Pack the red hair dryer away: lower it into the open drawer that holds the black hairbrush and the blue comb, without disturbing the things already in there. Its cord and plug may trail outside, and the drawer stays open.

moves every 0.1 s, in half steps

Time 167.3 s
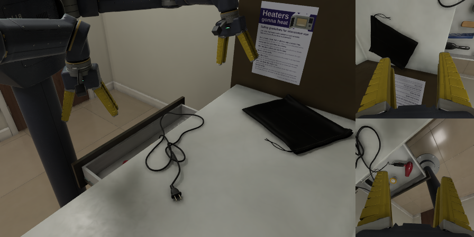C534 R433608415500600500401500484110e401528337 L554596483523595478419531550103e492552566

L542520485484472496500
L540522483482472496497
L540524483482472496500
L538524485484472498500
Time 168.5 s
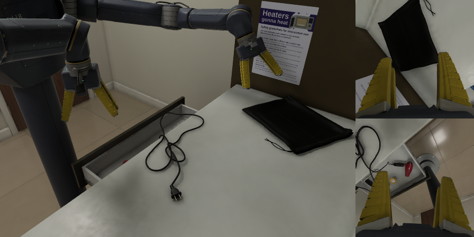C534 R433608415500600500401500484110e401528337 L577612474539584462408534481101e492573555

L524528489482474504506
L522528491482474504500
L522530489484476506500
L522530489484476506500
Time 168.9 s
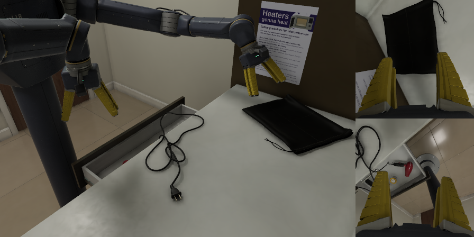C534 R433608415500600500401500484110e401528337 L582619471543581459412526460097e491579551

L520530492484476508500
L516530494484476508508
L514528494486476508500
L512528492488478508500
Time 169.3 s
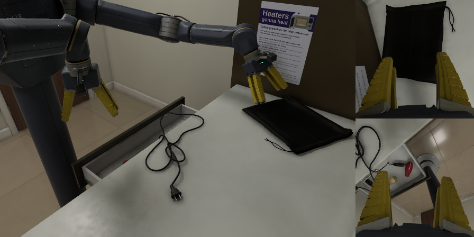C534 R433608415500600500401500484110e401528337 L586625470544579458420514442095e490583546

L510524494488482510500
L510522498490484508500
L508520498492484506500
L504518496494488506503
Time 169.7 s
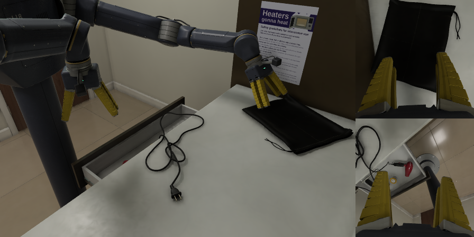C534 R433608415500600500401500484110e401528337 L588630469545579458428504431095e490586542

L504514498494490504500
L502510498496492502500
L500506500498496502500
L502500500500500500495
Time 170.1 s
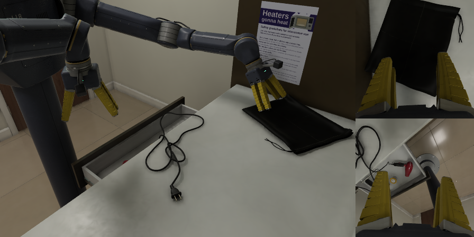C534 R433608415500600500401500484110e401528337 L588633468545579458432500427099e489587541

hold
hold
L498500500500500500505
L500500500500500500514
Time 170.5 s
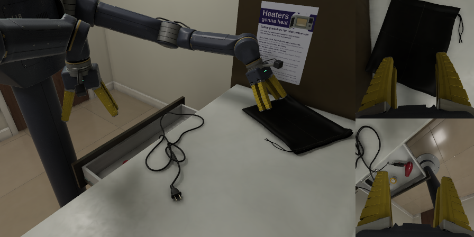C534 R433608415500600500401500484110e401528337 L588632468545579458431500427094e489587541

hold
hold
hold
L500502500500500500493
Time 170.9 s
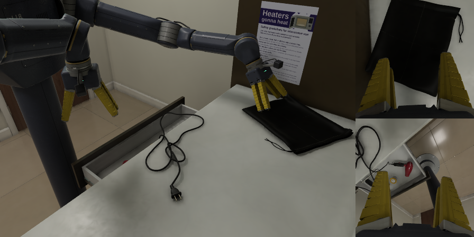C534 R433608415500600500401500484110e401528337 L588632468545579458431500427107e490587540

L500504500
L498508500
L498510500
L500510500
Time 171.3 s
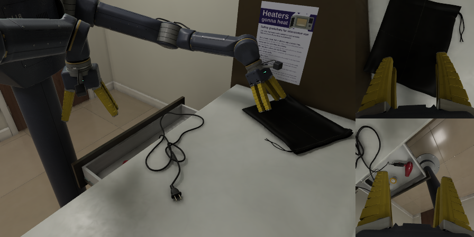C534 R433608415500600500401500484110e401528337 L588634468545579458431500427094e489588540

L500508500
L500508500
L500510500
L500510500
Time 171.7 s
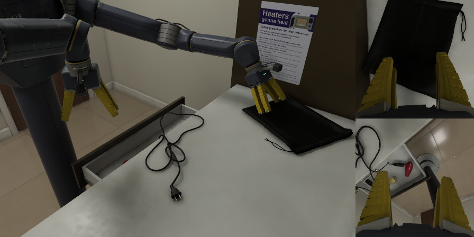C534 R433608415500600500401500484109e401528337 L588636468545579458431500427094e489588540

L500510502
L500508502
L500510500
L500510500
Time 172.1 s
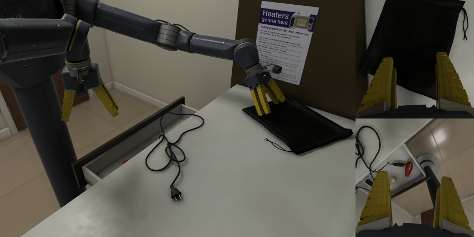C534 R433608415500600500401500484109e401528337 L588638468545579458431500427094e489589539

L500510500
L500508500
L500508500
L500508500
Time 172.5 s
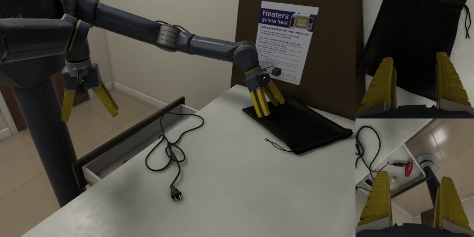C534 R433608415500600500401500484110e401528337 L588640469545579458431500427094e488590539

L500510500
L502510500
L502508500
L500508500e496510492
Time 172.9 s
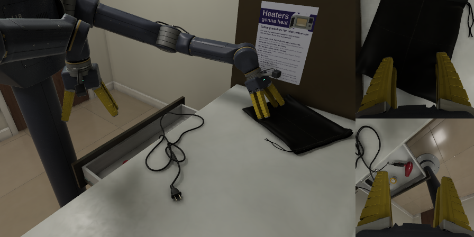C534 R433608415500600500401500484110e401528337 L588642469545579458431500427094e488591538

L498510500
L500500500
hold
hold
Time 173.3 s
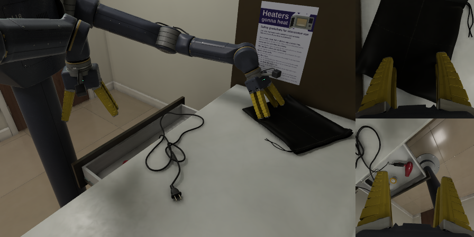C534 R433608415500600500401500484110e401528337 L589642469545579458431500427094e488592538

hold
hold
hold
L500504498
L500506496
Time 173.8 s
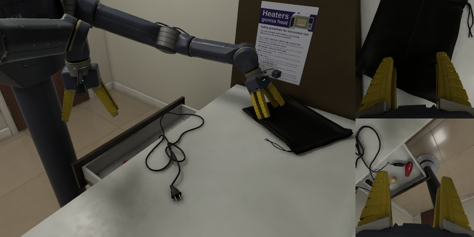C534 R433608415500600500401500484110e401528337 L588642468545579458431500427094e488592537

L500506496500498500500
L502506496500496500500
L504506496500494500500
L506504496500492500500
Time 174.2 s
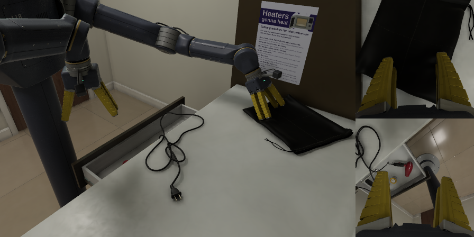C534 R433608415500600500401500484110e401528337 L589642468546579459434500425094e488592536

L506504494500492500500
L506506494500490500500
L508506494500488500500
L508506494500488500500
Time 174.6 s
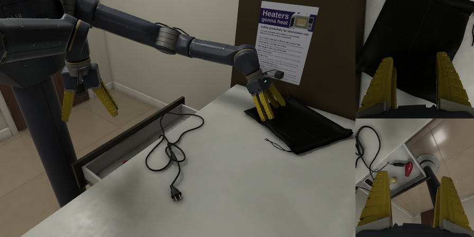C534 R433608415500600500401500484110e401528337 L590642467549579463440500420094e488591534

L508506494500488500500
L508506496500490500500
L508506496500490500500
L508506496500490500500
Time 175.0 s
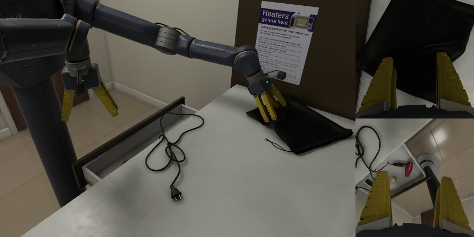C534 R433608415500600500401500484110e401528337 L592642466552579467446500416094e488590531

L506506496500492500500
hold
L502506500500498500500
L500506500
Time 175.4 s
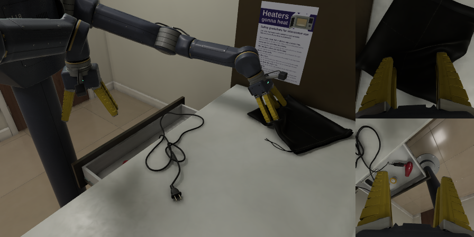C534 R433608415500600500401500484110e401528337 L593642465553579468449500414094e488590529

hold
hold
L500498500
L500490500
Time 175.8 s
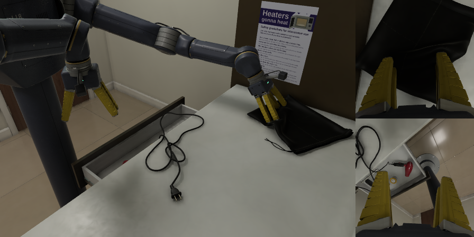C534 R433608415500600500401500484110e401528337 L593641465553579468449500414094e488590529

L502480498498500498500
L500472498
L500470494498502496500
L502468490496504494500
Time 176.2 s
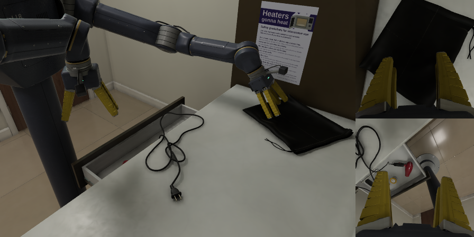C534 R433608415500600500401500484110e401528337 L593636464554577467448500415094e489589532

L502470486496504494500
L502474484496504494500
L502480480496504492500
L501484478494504492500
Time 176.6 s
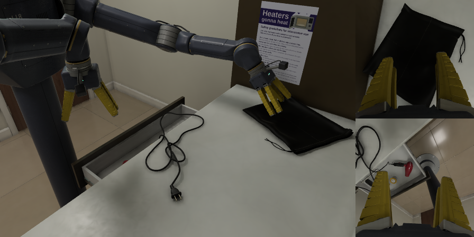C534 R433608415500600500401500484110e401528337 L593630460557573463445500416094e489588533

L501490476496504494500
L503494472496504494500
L501496472
L499500474498500498500
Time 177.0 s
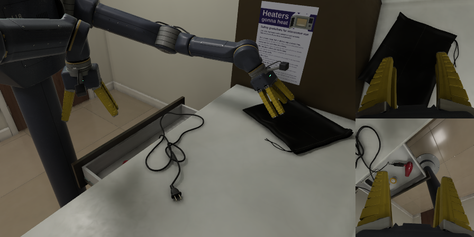C534 R433608415500600500401500484110e401528337 L593629455559570459443500417094e488589529

L502500480498500498500
L502502486
L500500492
L500500496
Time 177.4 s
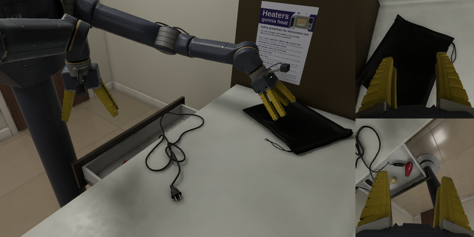C534 R433608415500600500401500484110e401528337 L593629452559570459443499418094e488588526

hold
hold
hold
L500504500
L502510498
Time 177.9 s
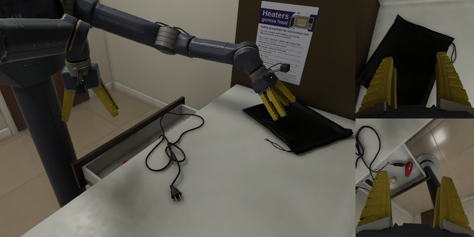C534 R433608415500600500401500484110e401528337 L594630452559569459443499418094e488588526

L502512496
L502510498
L502510498
L504512498
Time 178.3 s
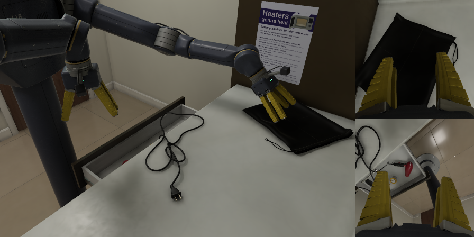C534 R433608415500600500401500484110e401528337 L594632451559569459443499417094e488589524

L502512496
L502510496
L502510498
L504510498
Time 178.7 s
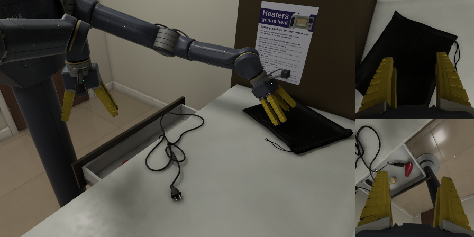C534 R433608415500600500401500484110e401528337 L595634451559569459443499418094e487589522

L502512498
L502510498
L502510498
L504510498
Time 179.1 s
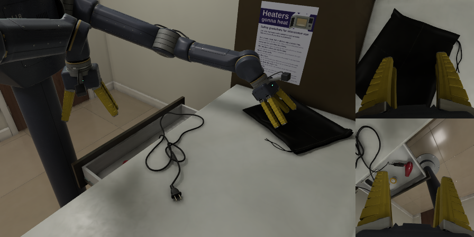C534 R433608415500600500401500484110e401528337 L595637450559569459443499418094e487589520

L504510498
L502508498
L500506498
L500506500
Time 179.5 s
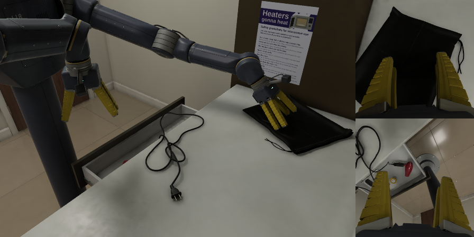C534 R433608415500600500401500484110e401528337 L596639450559569459443499418094e486589517

L500506500
L500508500
L500508500
L500506500
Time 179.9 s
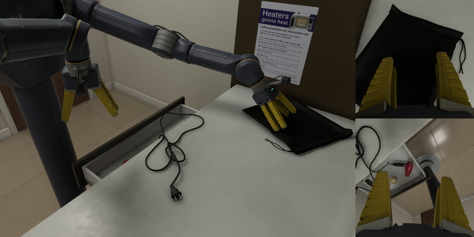C534 R433608415500600500401500484110e401528337 L596640450559570459443499418094e486589517

L500506500
L500506500
L500508500
L500508500
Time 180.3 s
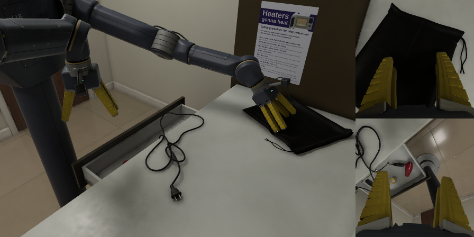C534 R433608415500600500401500484110e401528337 L596641450559569459443499418094e486589516

L500500500
hold
hold
hold
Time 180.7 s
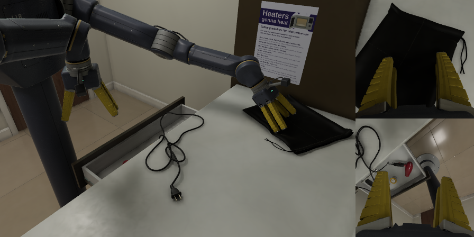C534 R433608415500600500401500484110e401528337 L596641450559570459444499417094e486589516

hold
hold
L500502504500500498500
L500502506
L502502504
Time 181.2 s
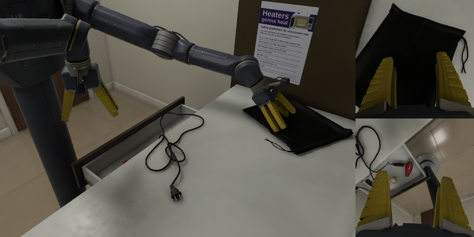C534 R433608415500600500401500484110e401528337 L596641451560569459444500417094e486590517

L502502500500498498500
L502502500498496496500
L504502500498496496500
L508502500498494496500
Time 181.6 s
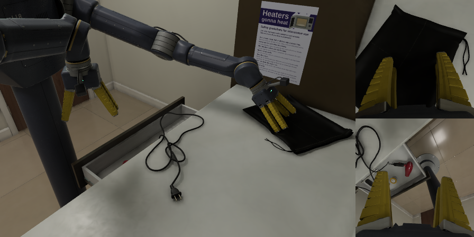C534 R433608415500600500401500484110e401528337 L597641450562567460446500416094e486591518

L508502498498492494500
L508502500496492494500
L510502500496492492500
L512502498496492492500
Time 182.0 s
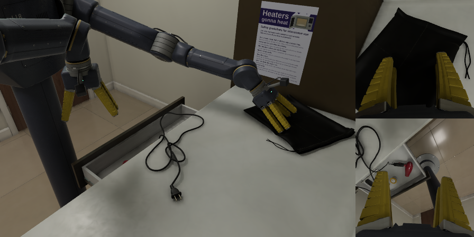C534 R433608415500600500401500484110e401528337 L598641450568563462451500413094e485592517

L510502498496492492500e500498498
L510502500498492492500
L510502502498492494500
L508502500496492494500
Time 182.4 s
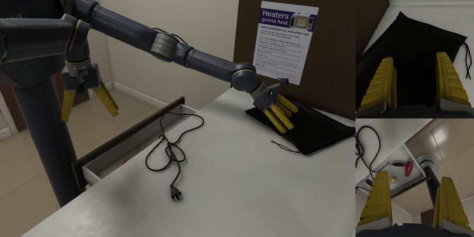C534 R433608415500600500401500484110e401528337 L600641450573559464456500410094e485592516

L510502502496490492500e498500494
L510502502498490492500
L510502500498492492500
L510502500498492492500
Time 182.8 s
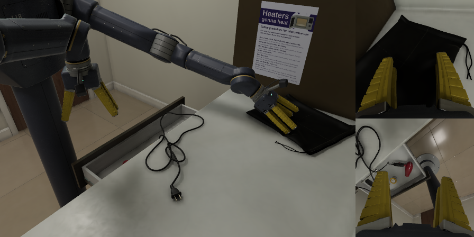C534 R433608415500600500401500484110e401528337 L602641450578554468462500408094e484592515

L510502502498492492500e498496484
L510502500498492492500
L510502500498492492500
L506502500498492494500
